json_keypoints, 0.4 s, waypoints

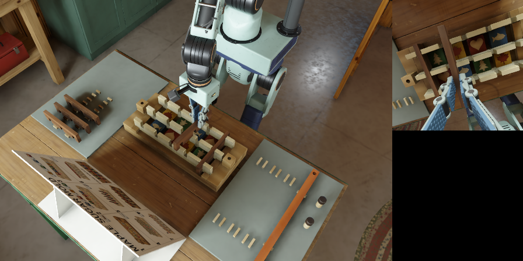R 425 110 144, 0 0 -100, -6 -100 0, 11. Base. Camera 935 483 999, -46 -34 -82, -61 79 1
{"arm": {"points": [425.5, 110.4, 263.9, 426.1, 125.5, 143.9, 424.2, 94.7, 144.0]}, "base": [0.0, 0.0, 0.000]}

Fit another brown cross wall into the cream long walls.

{"arm": {"points": [422.1, 125.6, 251.2, 421.7, 138.4, 131.2, 421.7, 112.3, 131.3]}, "base": [0.1, 0.0, 0.000]}
